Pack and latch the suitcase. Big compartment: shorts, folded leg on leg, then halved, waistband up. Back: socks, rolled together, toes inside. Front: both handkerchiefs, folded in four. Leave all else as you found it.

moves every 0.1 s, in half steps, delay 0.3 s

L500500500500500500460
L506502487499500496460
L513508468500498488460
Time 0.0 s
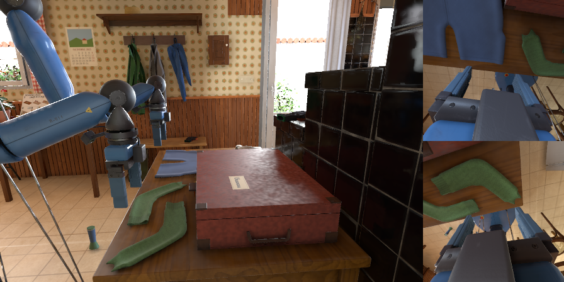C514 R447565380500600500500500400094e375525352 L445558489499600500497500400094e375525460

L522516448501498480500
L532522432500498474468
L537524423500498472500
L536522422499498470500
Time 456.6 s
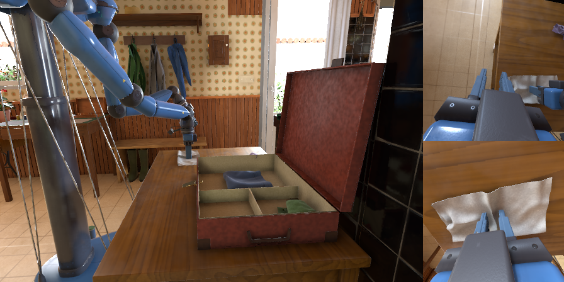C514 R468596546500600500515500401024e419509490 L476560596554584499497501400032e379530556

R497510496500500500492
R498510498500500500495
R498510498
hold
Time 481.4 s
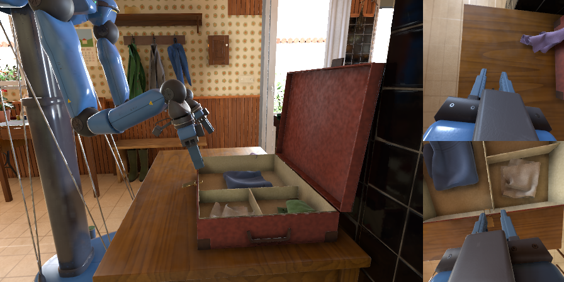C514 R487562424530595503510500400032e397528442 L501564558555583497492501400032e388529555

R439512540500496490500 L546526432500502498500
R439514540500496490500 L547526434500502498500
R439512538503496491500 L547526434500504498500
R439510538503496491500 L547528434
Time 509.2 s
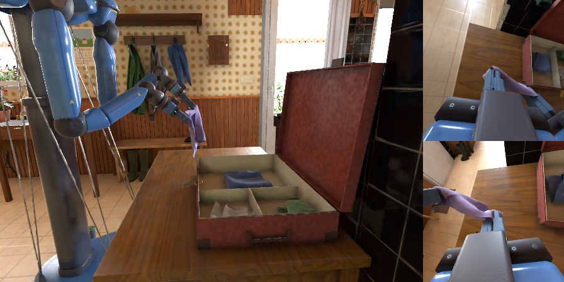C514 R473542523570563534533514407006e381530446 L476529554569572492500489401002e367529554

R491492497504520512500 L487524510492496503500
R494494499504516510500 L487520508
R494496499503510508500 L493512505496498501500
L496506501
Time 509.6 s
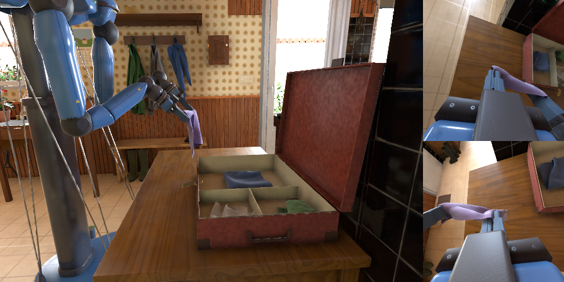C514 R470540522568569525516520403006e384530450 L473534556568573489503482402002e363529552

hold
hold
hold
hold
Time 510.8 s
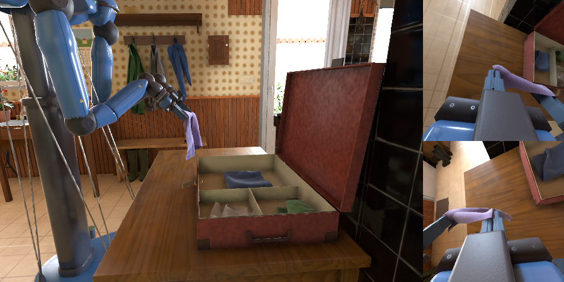C514 R469539522566572521506523403006e386529453 L471538557567573487505479402002e360528551

hold
hold
hold
hold
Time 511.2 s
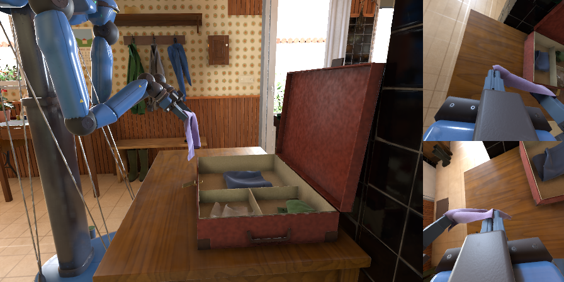C514 R469539522566572520506523403006e386529453 L471538557567573487505479402002e360528551

hold
hold
hold
hold
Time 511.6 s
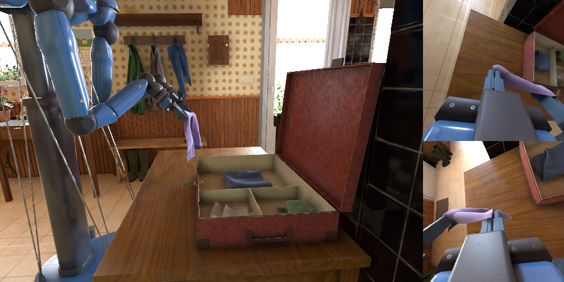C514 R469539522567572520506522403006e386529453 L471538557567573487505479402002e360528551

hold
hold
hold
hold
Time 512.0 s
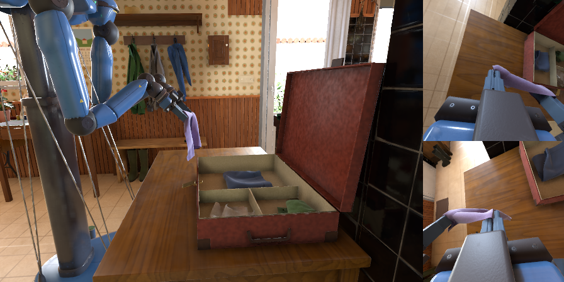C514 R469539522566572520506522403006e386529453 L471538557567573487505479402002e360528551

hold
hold
hold
hold
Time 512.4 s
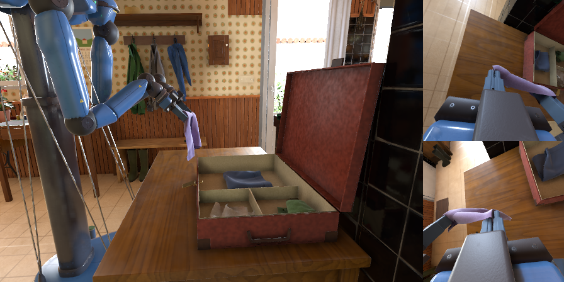C514 R469539522566572520506522403006e386529453 L471538557567573487505479402002e360528551

hold
hold
hold
hold
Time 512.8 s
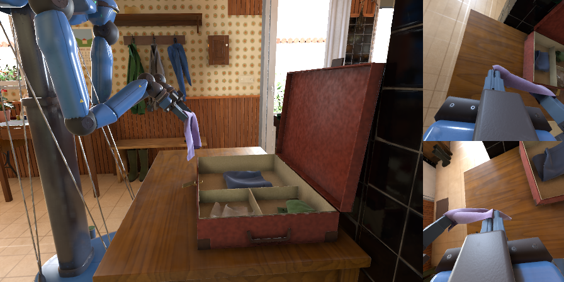C514 R469539522566572520506522403006e386529453 L471538557567573487505479402002e360528551

hold
hold
hold
hold
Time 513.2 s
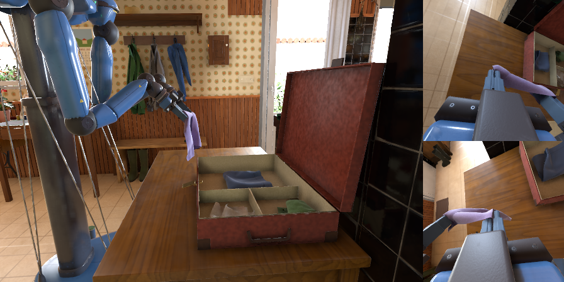C514 R469539522566572520506522403006e386529453 L471538557567573487505479402002e360528551

hold
hold
hold
hold
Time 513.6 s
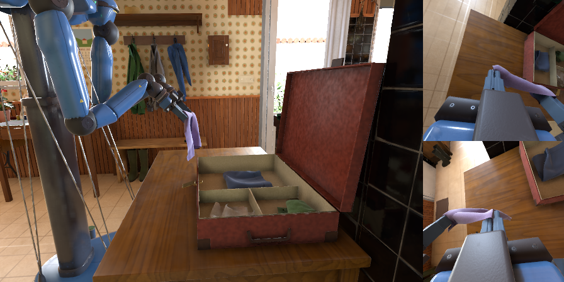C514 R469539522566572520506522403006e386529453 L471538557567573487505479402002e360528551

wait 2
R502500500496494499500 L500500502494494501500
R502502500490488498500 L503500504486488504500
R504502499486484498500 L503502504481482507500
R506502499486480498500 L503504506477476508500
R506502499483478497500 L503502506475474508500
R506502497483478495500 L503502506475476508500
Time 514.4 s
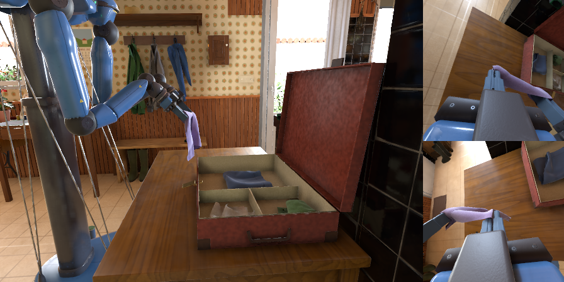C514 R469540522566572521512517402006e386529453 L471538558566574486511472405002e361528551

R506502499483480497500 L503502504477476508500
R506502499483480497500 L503502506477474508500
R506502499483478497500 L503502506475474508500
R506502499483478497500 L503502506475476508500
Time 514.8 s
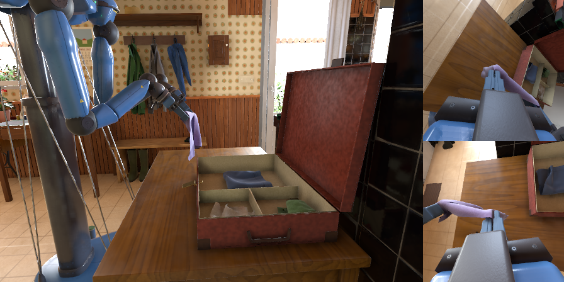C514 R471540522565573522528505404006e386529453 L472539559565575485530456415002e363529551

R506502499483480497500 L503502504477476508500
R504502497483480497500 L505502503477476508500
R504502497483478497500 L505502505475476508500
R506502499483478497500 L503502506475476508500
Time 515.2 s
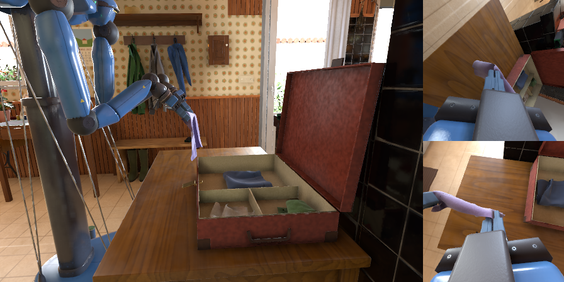C514 R473541522563574523543492410006e387529453 L473539560563575483548444432002e365529551

R506502499483480497500 L503502504477474510500
R506502499483480497500 L505502503477474510500
R508502499485478496500 L504502501477474510500
R508502499485478496500 L504504501479472509500
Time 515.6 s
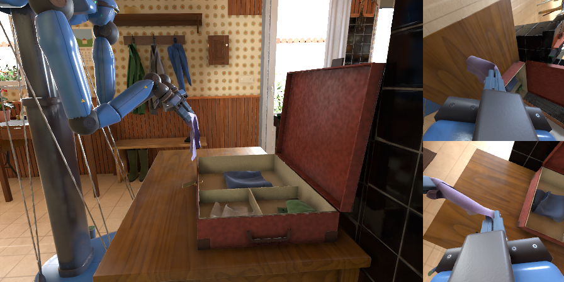C514 R474541522561575524557479420006e388529454 L473540561562576481563437454002e367529552

R508500499483480497500 L504504499479472509500
R508500499483480497500 L504502499479474509500
R508500499483480497500 L504502501479474509500
R508502497483478497500 L504504501479472509500
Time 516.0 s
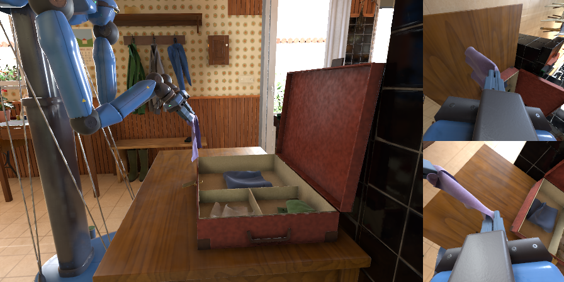C514 R475542521560577524568468434006e389529455 L474540562561577481574436480002e369529552

R508502499485478496500 L504504499479472509500
R508500499485480496500 L504504499479474509500
R508500499483480497500 L504504499479474509500
R508502499483478497500 L504504499479472509500
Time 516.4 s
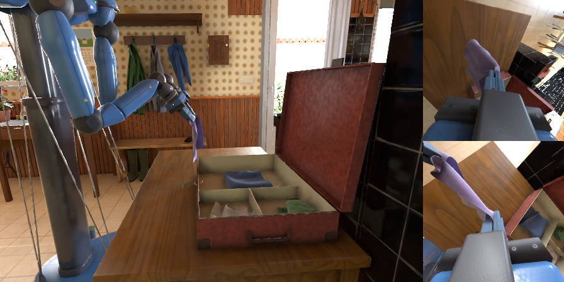C514 R477542521558578524576459450006e391529456 L475541562560578480580440506002e370530553

R508502499483478497500 L506502499481472509500
R508500499485480496500 L506502499481472509500
R508500499486482498500 L506502499479472509500
R510500498488486500500 L506502501481472509500
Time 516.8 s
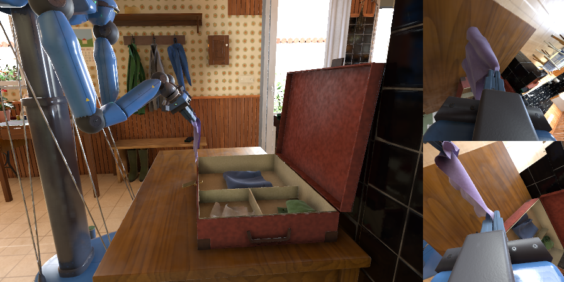C514 R479542521556579524582451469006e392528457 L476542562558579480580449532002e372530553

R512500500490490500500 L508502501483470509500
R512500500492494499500 L510502498483470509500
R512498498492496501500 L510500496485470508500
R514498498494498501500 L510500496485468508500
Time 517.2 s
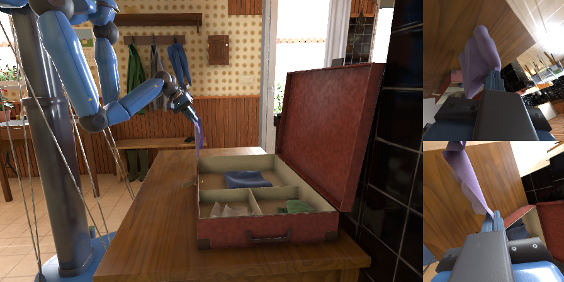C514 R481542521554581523584448484006e394528459 L478543562557580481573461556002e374530554

R514500498494496501500 L512500496485468508500
R512500500492496501500 L512500496485470508500
R512498500492496503500 L510500496485470508500
R514498500494496503500 L510498496485468508500
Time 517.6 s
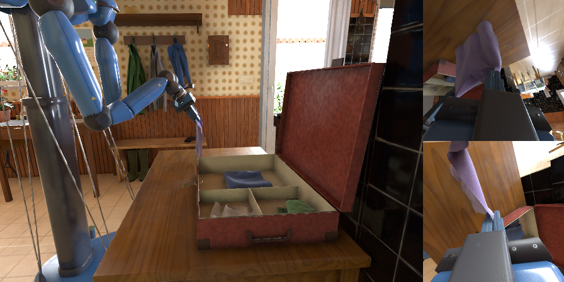C514 R484543521554582520584448489006e397527461 L480543561556581485559473576002e376530554

R514500498494496501500 L510498496485468508500
R512500498494498501500 L510500496487470508500
R508500499494498501500 L508500497489476506500
R506498499496498501500 L506500499492484503500
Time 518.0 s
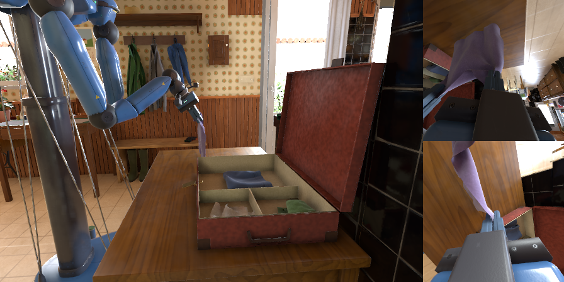C514 R487542521552584517586449495006e400526463 L482543560554583489541486590002e380530555

L502500500496492501500
L500500500498498500500
hold
R500500500
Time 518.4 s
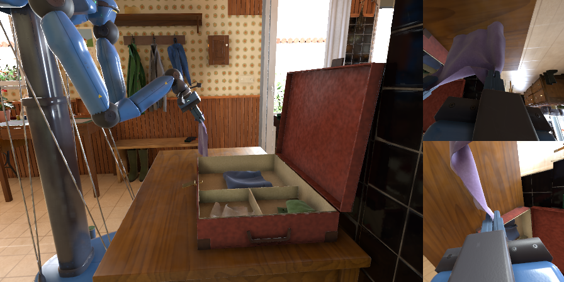C514 R489542521551585515586449498006e403525465 L484543560552585491526494596002e383529555

hold
hold
hold
hold
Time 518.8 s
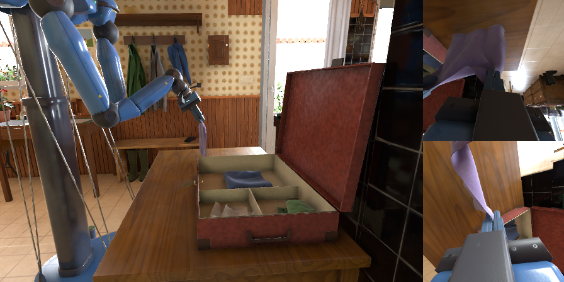C514 R489542521551585515586449498006e403525465 L484544560552585490526495597002e383529555

hold
hold
hold
hold
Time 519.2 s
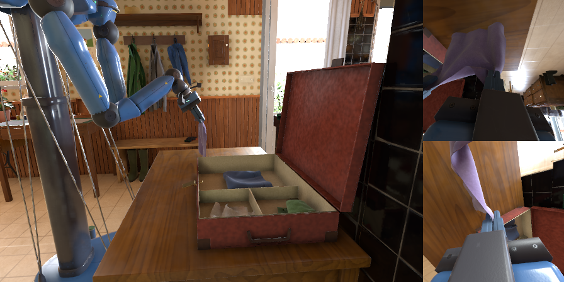C514 R489542521551585515586449498006e403525465 L484544560552585490526495597002e383529555

hold
hold
hold
hold
hold
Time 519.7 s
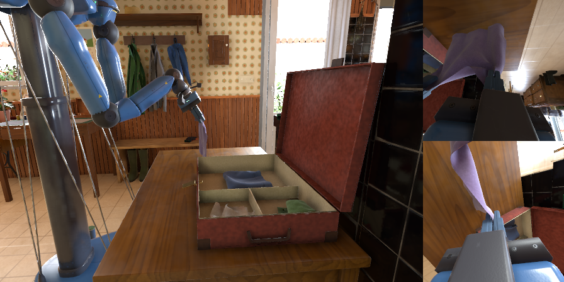C514 R489542521551585515586449498006e403525465 L484544560552585490526495597002e383529555

hold
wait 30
R488506502 L488504502
R478512501 L476512504500500502500
R468518501498500502500 L468518505501500504500
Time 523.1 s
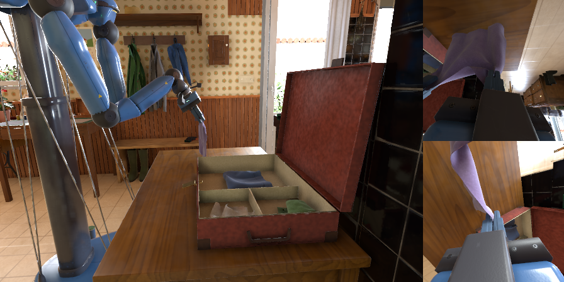C514 R489542521551585515586449498006e403525465 L484544560552585490526495597002e383529555

R462524502499500504500 L462522504501500504500
R460528502501498506500 L460526502499500506500
R462530502501498508500 L462528502499502506500
R464530502499498508500 L462528502499502508500
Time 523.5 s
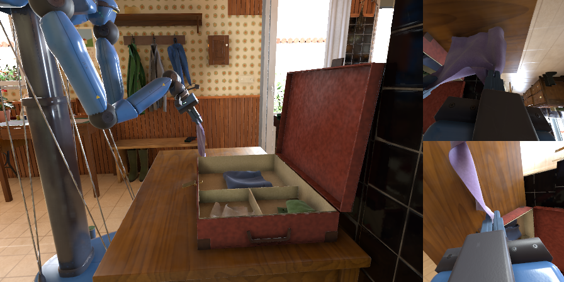C514 R485545521550585514586450498006e400526463 L480546561551586491526495597002e379530555

R462532502499498508500 L462530502499500508500
R462532502499500508500 L462532502501500508500
R466532501499500508500 L464532502501502508500
R466534501501498508500 L466534501499502506500
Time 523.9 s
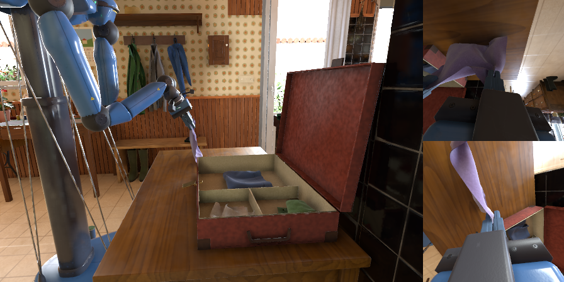C514 R477552521546588515589454499006e395528460 L471552561547588490527497596002e371530553

R465536499501498506500 L465534499499500506500
R465536499499498506500 L467534499501500506500
R468534501499500506500 L468534501501500506500
R468536501501500506500 L468536503499500506500
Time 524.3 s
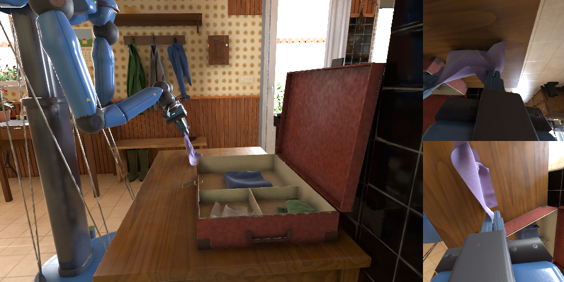C514 R469559522540590515591459500006e391529457 L463559561542590489528499596002e364529552

R470536501501498506500 L468536501499502506500
R470536501499498506500 L468534501501502506500
R468538501499500506500 L468534501501500506500
R467538499501500506500 L468536501
